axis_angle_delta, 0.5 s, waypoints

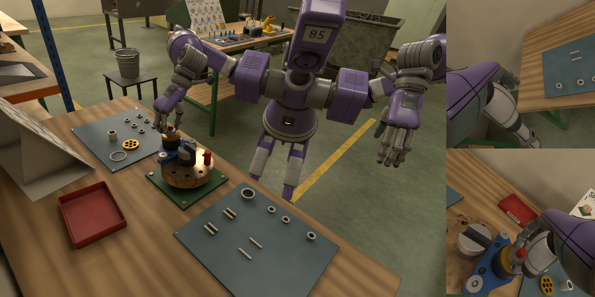R 511 -335 151, 0 0 -100, 93 -37 0, 24, tips 16 26 124, 24 65 125, 6 65 126, -10 40 61. L 487 240 256, 0 0 -100, -100 0 0, 96, tips 15 12 123, 21 -106 124, 4 -106 125, -13 -107 122. Base. Camera 1112 23 604, -77 -23 -60, -34 94 8

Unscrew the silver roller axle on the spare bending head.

right position: 0.0 0.0 0.0; rotation: 0.00 0.01 1.00 60.1; gripper: 0.9; thumb: 0.1 1.9 -0.6; index: -0.2 -1.0 -0.3; middle: 0.0 -1.1 -0.4; ring: 0.0 0.1 -0.4
left position: 0.0 0.0 0.0; rotation: 0.93 -0.32 0.20 0.1
